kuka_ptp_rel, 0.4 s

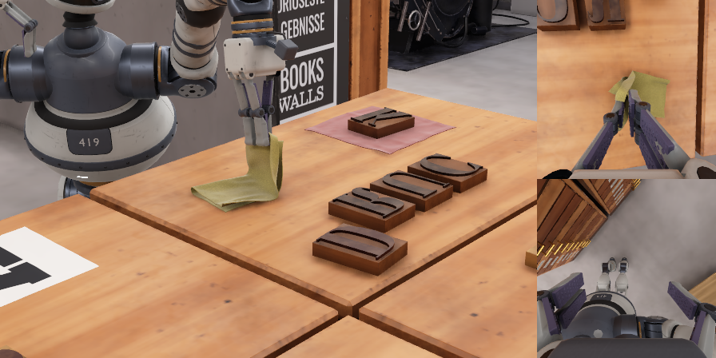R joints 162 31 95 95 -41 -112 77, 280 -115 150, 0 0 -100, 0 -100 0, 120. L joints 155 5 -31 35 21 -88 -160, 559 363 85, 21 6 -98, 66 -74 10, 6. Torso joints 384. Camera 1858 372 529, -93 0 -37, 1 100 -2

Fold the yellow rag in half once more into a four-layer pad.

L: PTP_REL {A1 -1.31, A2 -1.16, A3 2.15, A4 0.48, A5 0.17, A6 5.15, A7 -3.91}
L: GRIP(6.5)
